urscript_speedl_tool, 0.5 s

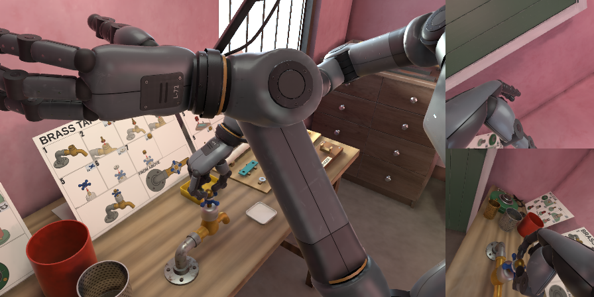R -32 548 638, 1 100 -1, -91 0 -41, 5, tips 16 30 107, 25 58 110, 6 45 64, -13 42 57. L -159 96 333, -86 -17 49, 49 2 87, 96, tips 17 13 122, 29 -106 123, 6 -107 125, -18 -107 121. Base. Camera 721, 0 55 84, 100 0 0

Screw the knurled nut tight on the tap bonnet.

speedl(in_tool([-0.003, -0.005, -0.001, -0.01, 0.01, 2.05]), a=5) # right
rq_move(255) # right
set_thumb([-0.003, -0.009, 0.002]) # right
set_index([0.001, 0.010, 0.007]) # right
set_middle([0.000, 0.000, 0.000]) # right
set_ring([0.000, 0.000, 0.000]) # right
speedl(in_tool([0.000, 0.000, 0.000, 0.00, 0.00, 0.00]), a=5) # left
rq_move(0) # left
set_thumb([0.000, 0.000, 0.000]) # left
set_index([0.000, 0.000, 0.000]) # left
set_middle([0.000, 0.000, 0.000]) # left
set_ring([0.000, 0.000, 0.000]) # left
set_base([0.000, 0.000, 0.000])
